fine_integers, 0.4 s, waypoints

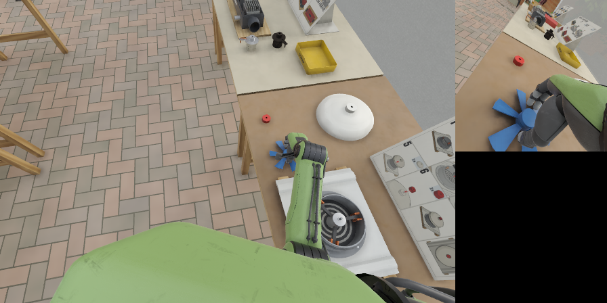R 533 -105 29, 0 0 -100, 99 13 0, 50, tips 15 14 124, 24 80 125, 6 80 125, -10 40 67. Base. Camera 111 17 767, 44 12 -89, 26 -96 0
53349,-10547,2914,20681,23615,12,5016,1509,1443,12435,2364,7952,12533,636,7966,12542,-1022,4041,6653,0,0,0

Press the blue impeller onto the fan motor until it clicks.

53341,-10560,2906,20681,23618,9,3696,1518,2106,12439,2363,7152,12537,633,7158,12541,-1020,4042,6664,-1,0,3
